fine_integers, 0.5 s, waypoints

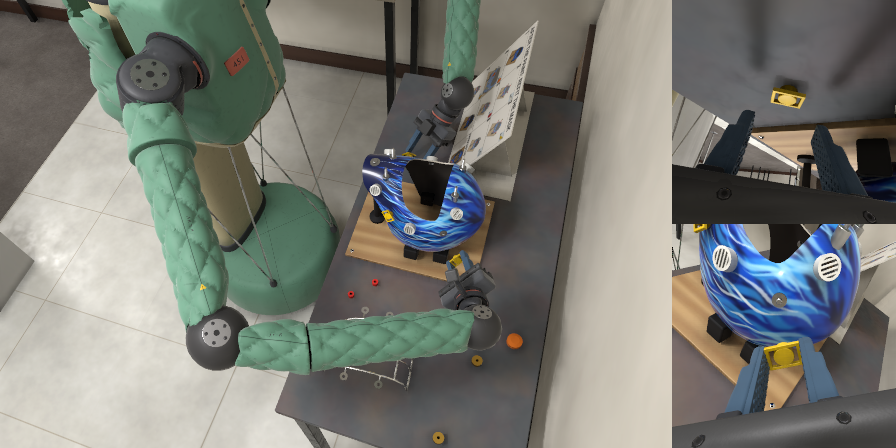R 773 -211 894, -44 80 -40, 55 59 59, 29. L 544 138 765, -32 -54 -78, 86 -51 0, 54. Base. Camera 880 -822 2044, -30 44 -85, 90 43 -10
77275,-21054,89411,-3994,-21299,-10966,2898,54365,13844,76549,23356,13271,-8236,5399,0,0,0

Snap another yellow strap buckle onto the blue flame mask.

74001,-19321,90122,-5111,-19149,-11028,43,54338,13906,75952,23350,13308,-8257,5399,5,-3,-1
